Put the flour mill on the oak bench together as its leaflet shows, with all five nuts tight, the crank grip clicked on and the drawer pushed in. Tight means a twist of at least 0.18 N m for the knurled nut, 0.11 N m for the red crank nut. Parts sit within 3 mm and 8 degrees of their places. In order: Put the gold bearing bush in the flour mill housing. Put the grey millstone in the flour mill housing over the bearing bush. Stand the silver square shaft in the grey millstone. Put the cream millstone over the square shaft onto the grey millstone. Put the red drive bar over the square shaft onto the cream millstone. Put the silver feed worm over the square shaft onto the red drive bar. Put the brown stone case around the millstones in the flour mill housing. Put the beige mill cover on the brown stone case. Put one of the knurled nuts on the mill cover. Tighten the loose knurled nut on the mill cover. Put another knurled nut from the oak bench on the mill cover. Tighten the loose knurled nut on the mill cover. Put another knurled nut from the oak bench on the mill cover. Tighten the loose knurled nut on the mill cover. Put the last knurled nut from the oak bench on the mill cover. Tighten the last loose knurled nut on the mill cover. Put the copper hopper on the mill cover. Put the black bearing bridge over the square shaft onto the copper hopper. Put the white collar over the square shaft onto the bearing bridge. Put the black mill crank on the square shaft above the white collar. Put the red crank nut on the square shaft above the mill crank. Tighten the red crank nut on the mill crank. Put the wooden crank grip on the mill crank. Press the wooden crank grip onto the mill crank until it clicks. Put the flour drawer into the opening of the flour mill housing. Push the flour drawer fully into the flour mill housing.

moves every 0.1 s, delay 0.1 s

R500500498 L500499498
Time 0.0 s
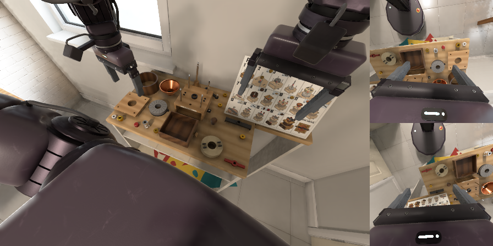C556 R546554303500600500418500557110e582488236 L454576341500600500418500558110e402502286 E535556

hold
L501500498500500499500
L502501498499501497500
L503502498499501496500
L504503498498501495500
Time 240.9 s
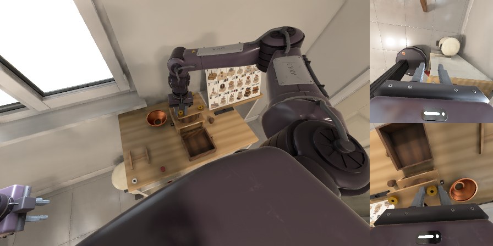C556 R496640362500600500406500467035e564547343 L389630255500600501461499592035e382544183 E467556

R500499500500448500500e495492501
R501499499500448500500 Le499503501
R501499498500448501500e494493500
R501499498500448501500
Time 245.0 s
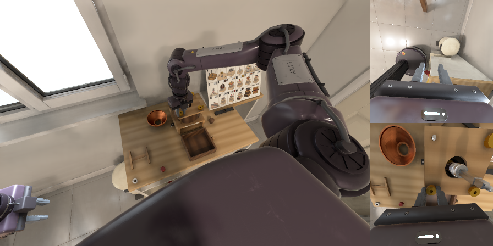C556 R496640362500600500592500540025e563545343 L389630255500600501461499592035e382544184 E467556

R502500501500552500500
R502500501500552500500e499500501
R503500501500552499500e496497500
R503500501500552499500 Le499502501
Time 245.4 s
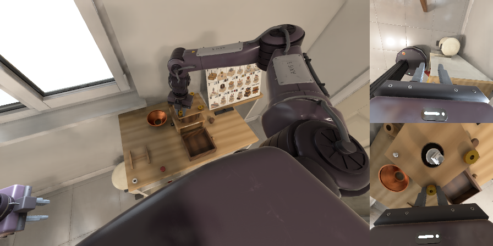C556 R496639362499600499588500453025e563544343 L389630255500600501461499592035e382544183 E467556

R503499501500552499500
R503500501500552499500e497499501
R504500501500552499500
R504500500499552499500e499502501
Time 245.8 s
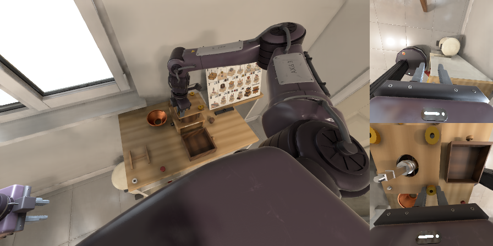C556 R496639362499600500527500404025e564545343 L389630255500600501461499592035e382544183 E467556

R504500500499553499500e498497501
R504500500499552499500e498499501
R504500500500552499500e499502501
R504500500499552499500e497498500
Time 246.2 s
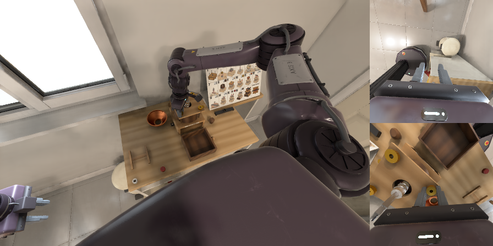C556 R496640362500600500449500414025e564546343 L389631255500600501461499592035e382544183 E467556

R504500499499552500500e497499500 Le499501502
R504500499500552499500e500505501
R503500499499549499515e497507501
R503500499499534500510 Le499499504
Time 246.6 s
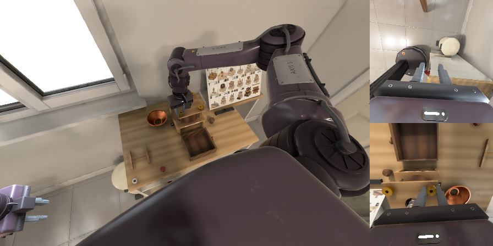C556 R496640362500600500406500466025e564546343 L389630255500600501461499592035e382544183 E467556

R503500499500513500500
R503500499500484500500
R503499499500459500500
R501499499500449500500
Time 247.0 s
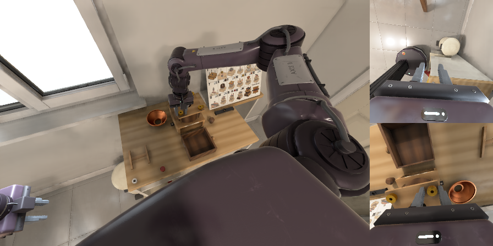C556 R497640362500600500406500467035e564546343 L389630254500600501461499592035e382544183 E467556

R500500499500448500500e494492501
R500499500501448501500
R500499499501448501500
R501499499500448500500e495491500
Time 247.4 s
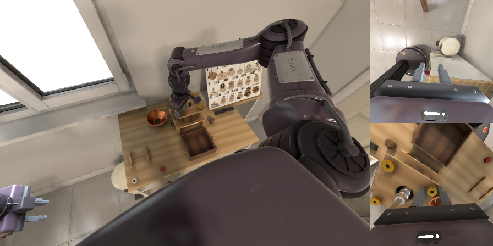C556 R496639362499600500458500409035e563543343 L389630255500600501461499592035e382544183 E467556

R502499499500448500500
R501499499500448500500
R501500499500448500500
R501499499501448500500e494489500
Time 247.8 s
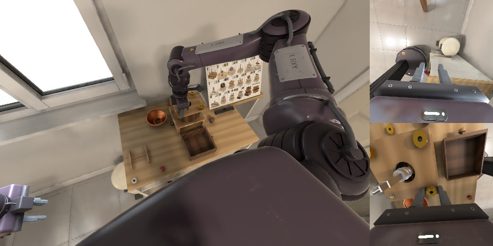C556 R496639362500600499546499411035e561538343 L389629255500600501461499592035e382544183 E467556

R501499499501448501500
R501499499500448501500
R501500499500449500500e496501501
R501499500500449500500
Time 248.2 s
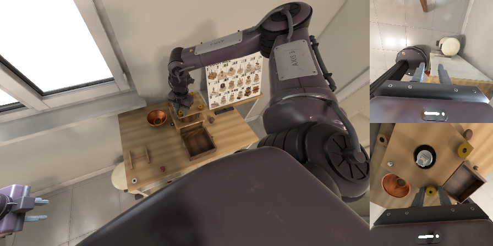C556 R496639362500600499593500462035e560536342 L389629255500600501461499592035e382544183 E467556

R501500500500448500500e498502501
R501500499501448501500
R502500499500448501500e498500500
R501499499500448500500
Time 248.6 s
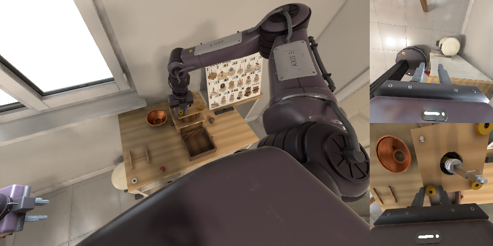C556 R496639362500600499587500549035e560536342 L389629254500600501461499592035e382544183 E467556

R501499499500448500500e496501501
R500499499500448501500e500504501
R501500500500449501500
R502499500501448500500e497503501
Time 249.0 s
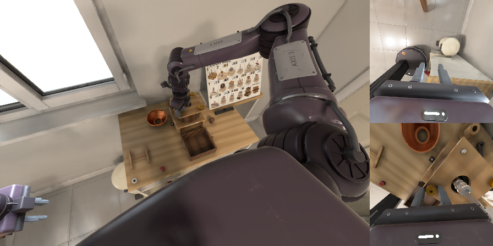C556 R496639362500600499525501597035e560536342 L389629255500600501461499592035e382544183 E467556

R502499499501448500500
R501500498500448501500e499500500
R500499499500451501476e499500500
R501499500500467500500
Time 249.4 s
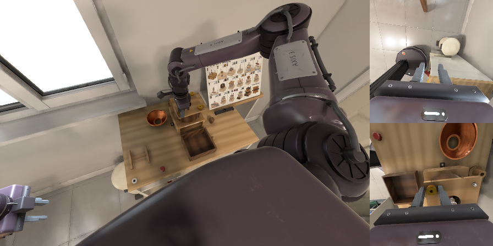C556 R496639362500600500457500590035e560536342 L389629254500600501461499592035e382544183 E467556

R501499500500484500500
R501500499500494500500
hold
hold
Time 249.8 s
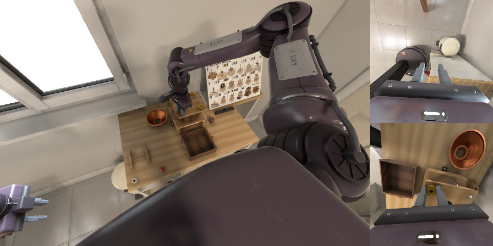C556 R496639362500600500437500577024e560536342 L389629255500600501461499592035e382544183 E467556

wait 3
R502499499500522500500
R502499499500545500500
R502499499500552500500
R501499499500551500500
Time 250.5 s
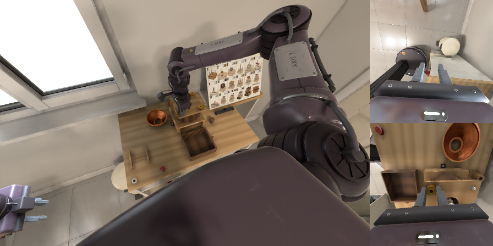C556 R497639362500600500466500594024e561537342 L389629254500600501461499592035e382544183 E467556

R501499500499551500500
R501499500499552500500
R501499500500552500500e497507501
R502499500500552500500
